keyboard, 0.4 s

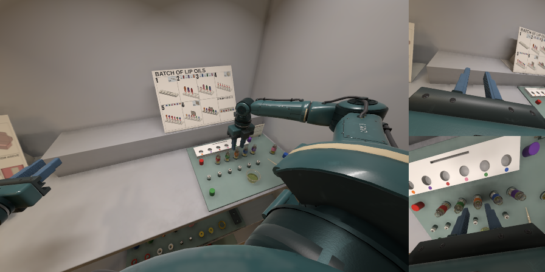R 163 447 496, 0 100 0, 94 0 34, 36. L -436 292 251, -12 14 98, 99 0 13, 32. Base. Head -37 38. Camera 537, 0 61 79, 100 0 0

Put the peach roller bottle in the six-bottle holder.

R> d1 f2 s1
